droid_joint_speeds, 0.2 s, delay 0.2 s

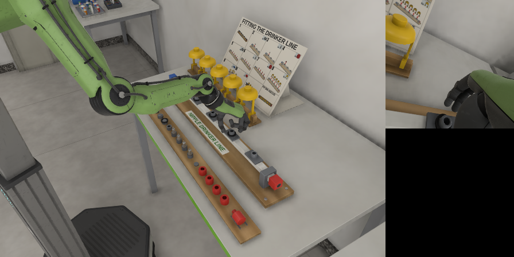R joints 3 27 73 -51 49, 469 -437 100, 0 0 -100, 72 -70 0, 42, tips 15 19 124, 24 76 125, 6 75 125, -10 40 66. Torso joints 937. Base. Camera -214 -915 786, 55 54 -63, 66 -75 -7

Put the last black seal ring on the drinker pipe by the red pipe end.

[-0.21, -0.16, 0.48, -0.07, -0.35, 0.55, 0.000, 0.000, 0.000, 0.000, 0.000, 0.000, 0.000, 0.000, 0.000, 0.000, 0.000, 0.000, 0.000, 0.000, 0.000, 0.00]
